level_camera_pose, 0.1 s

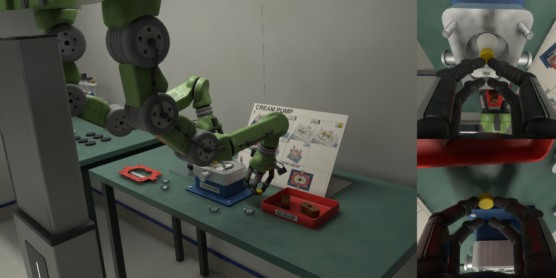R 123 570 1290, -24 94 25, -73 0 -69, 19, tips 19 -18 147, 18 18 147, -18 11 145, -18 -12 145. L -5 476 1382, 20 95 -22, 73 0 68, 2, tips 18 8 146, 18 -10 146, -18 -9 146, -18 9 146. Base. Camera 1465, -2 29 96, 100 7 0
R531643573476594525427500431019t500500500i500500500m500500500r500500500 L499619595520595478573500568002t500500500i500500500m500500500r500500500 B500500500

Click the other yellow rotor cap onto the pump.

R531643573476594525427500431004t500503499i499494498 L498621595520595478573501568003t500501500
